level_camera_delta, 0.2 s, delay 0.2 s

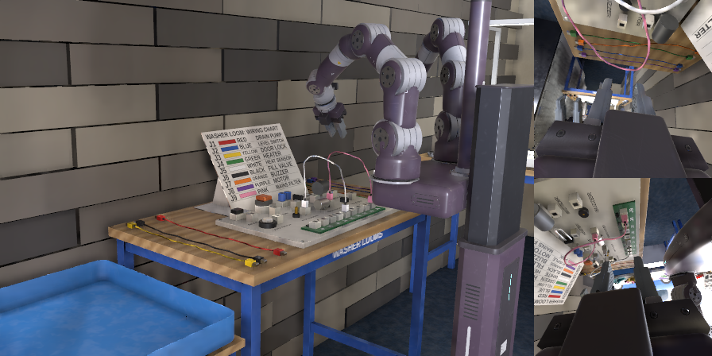R 438 230 1960, -40 78 -48, 77 0 -64, 32. L 243 229 1908, 37 77 52, -79 -4 62, 32. Base. Camera 479, 0 20 98, 100 -1 0

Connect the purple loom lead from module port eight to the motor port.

R500500501 L500500501 B503399503
